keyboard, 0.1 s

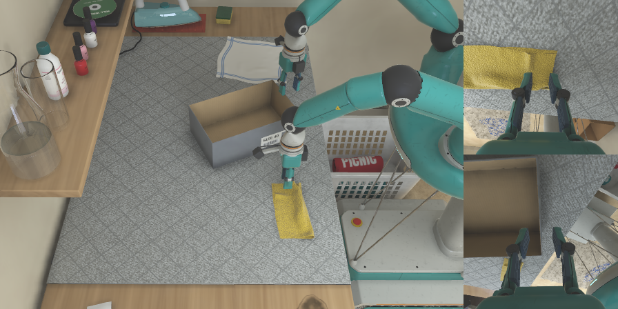R 190 994 1209, 0 100 0, 90 0 43, 40. L 170 1102 915, 0 100 -4, -6 4 100, 28. Camera 1151, 0 74 68, 100 -1 0

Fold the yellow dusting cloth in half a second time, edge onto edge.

L> d3 w3 x1
